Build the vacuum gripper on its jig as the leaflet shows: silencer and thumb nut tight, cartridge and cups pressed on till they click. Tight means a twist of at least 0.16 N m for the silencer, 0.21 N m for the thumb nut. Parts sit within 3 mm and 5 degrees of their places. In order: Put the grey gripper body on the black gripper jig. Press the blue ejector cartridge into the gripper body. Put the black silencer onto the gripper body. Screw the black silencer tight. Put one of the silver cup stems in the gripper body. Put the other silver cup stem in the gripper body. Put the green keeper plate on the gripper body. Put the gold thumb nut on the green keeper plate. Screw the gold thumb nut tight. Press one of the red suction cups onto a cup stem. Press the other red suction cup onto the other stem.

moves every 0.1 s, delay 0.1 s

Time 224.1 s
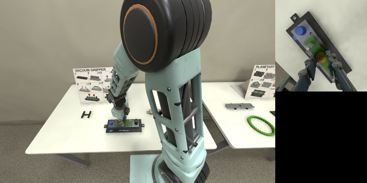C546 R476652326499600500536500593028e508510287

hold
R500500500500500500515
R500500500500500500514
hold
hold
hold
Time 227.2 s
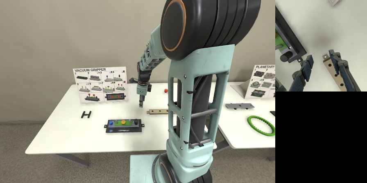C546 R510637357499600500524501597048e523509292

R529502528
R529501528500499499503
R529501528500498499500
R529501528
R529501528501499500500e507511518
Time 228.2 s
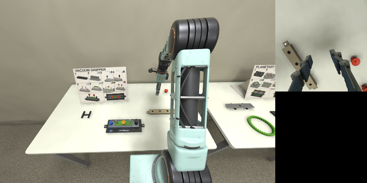C546 R543638388499600500520501598054e533522314

R531503528501499499500
R530503527501499499500
R530502527501499500500
R530504527501499500500
R527510524501499500503
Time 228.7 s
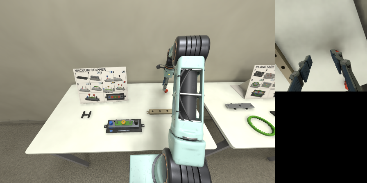C546 R560639403499600499517501599056e542534326

R522517521
R513523513501499499500
R504525505
R500520501
R500514500
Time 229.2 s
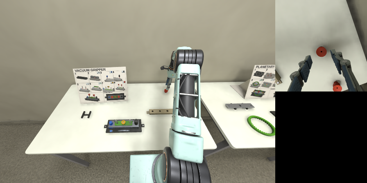C546 R570649412499600499515501599056e548547334

R500508499
hold
hold
hold
hold
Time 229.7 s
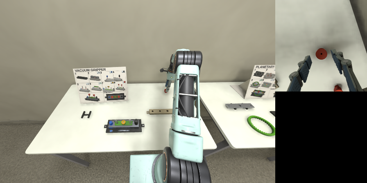C546 R570653412500600500516500599059e548548334

hold
R500502500
R500504500500500500497
R500507501
R500510501500500500497
R499512501
R500514500
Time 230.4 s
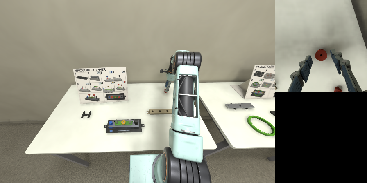C546 R570656412500600500516500599054e548550335

R500513500
R501510500
R500508500
R500506500500500500497
R500503500500500500497
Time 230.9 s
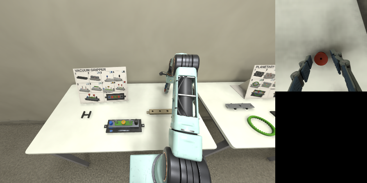C546 R570662412500600500516500599054e548553337

hold
hold
hold
hold
R500500500500500500460
R500500500500500500460
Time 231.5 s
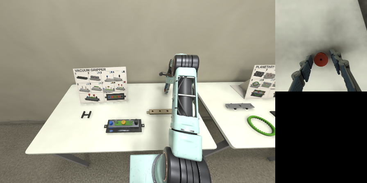C546 R570663412500600500516500599049e548553337

R500500500500500500460
R500500500500500500466
hold
hold
hold
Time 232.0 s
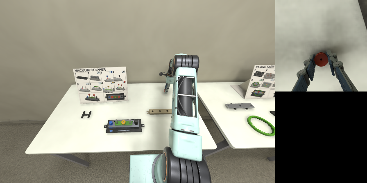C546 R570663412500600500515500599032e548553337

hold
R500494500
R500487500
R499479499
R497474497
R490471491
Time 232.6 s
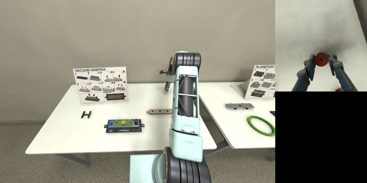C546 R570656412500600500516500599032e548550335

R482473484499499500500e486473485
R476480477e482471482
R473486473
R472489472499499500500
R471488473
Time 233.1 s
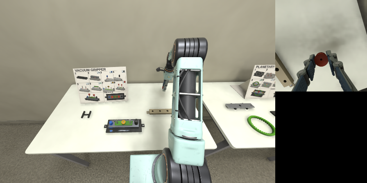C546 R560645402500600500515500599032e541535326

R471488474
R472487474499499501500
R472488474
R472488473499499500500
R471487473
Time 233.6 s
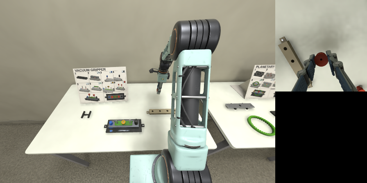C546 R542638386499600500513500599032e534522314

R471487473499499500500
R471488473
R471490473
R470492473499499500500
R469493473
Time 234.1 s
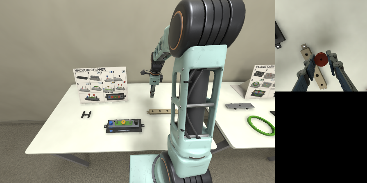C546 R526632372500600500512500599032e528513300

R468494474
R467496475500499501500
R467497476
R468497476
R467497476499499500500
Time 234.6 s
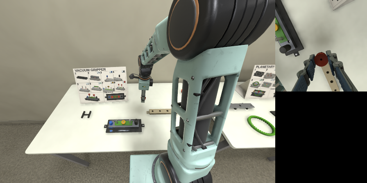C546 R508629358500600501510499599032e524508289

R467498477
R466499476
R466500475
R465501474
R466501474500499501500
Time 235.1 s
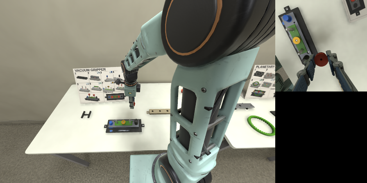C546 R490628344500600500509500600032e521506282

R466499474
R467498474499499500500
R467499475499499500500
R469501478
R475506481
